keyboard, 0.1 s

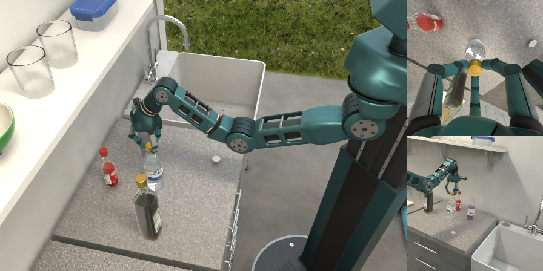R -187 903 866, 0 100 0, 100 0 -7, 30, tips 0 -23 152, 20 11 152, -20 12 152. Camera 1120, -1 71 71, 100 1 0

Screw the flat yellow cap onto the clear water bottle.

> q9 z4
